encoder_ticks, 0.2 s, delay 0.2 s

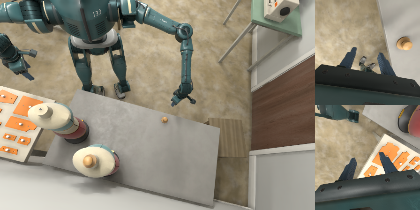R joints 145 84 -127 138 -74 98 130, 280 -309 1043, 0 0 -100, 97 24 0, 62. L joints 83 62 -108 73 94 -66 41, 486 462 819, 0 0 -100, 50 -86 0, 58. Torso joints 397. Base. Camera 818 97 1835, -30 21 -93, 23 96 15
3694,3004,602,3618,1210,3160,3523,62,2993,2750,821,2875,3119,1295,2512,58,397,0,0,2048

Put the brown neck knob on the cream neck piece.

3693,3001,602,3617,1211,3159,3525,62,2993,2750,822,2874,3120,1296,2511,58,397,6,15,1936
